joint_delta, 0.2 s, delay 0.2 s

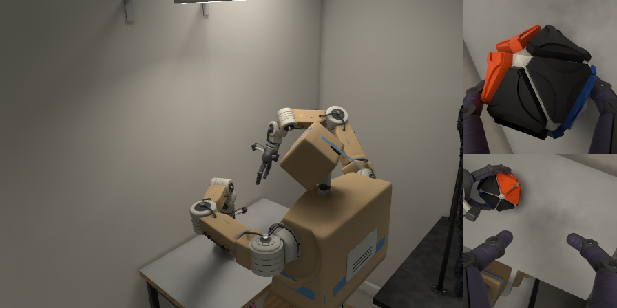R joints 137 28 -112 94 -70 33 -129, 451 -192 287, 21 21 -95, 33 -93 -14, 66, tips 0 -41 146, 0 41 146. L joints 90 0 -85 69 -73 -12 137, 488 -10 80, 27 -26 -93, -89 29 -34, 115, tips 0 65 148, 0 -67 148. Torso joints 467. Base. Camera -529 935 1020, 67 -64 -38, -71 -70 -5

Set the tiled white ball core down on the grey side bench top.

R499498500498500500500501t500499500i500501500 L503494496494494500500485t500467503i500542503 B500500500
